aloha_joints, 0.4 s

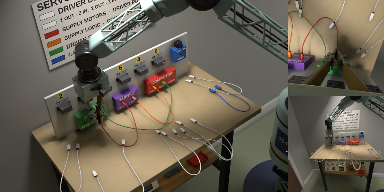R joints 30 45 77 -4 57 63, 821 -472 75, -1 -6 -100, 100 0 -1, 10. Torso joints 61. Base. Camera 1314 684 1198, -41 -65 -64, -81 59 -8
[0.516, 0.778, 1.343, -0.071, 0.995, 1.092, 0.05, 0.061, 0.000, 0.000, 0.000]

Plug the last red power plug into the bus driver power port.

[0.518, 0.779, 1.348, -0.076, 0.982, 1.093, 0.00, 0.061, 0.000, 0.000, 0.000]
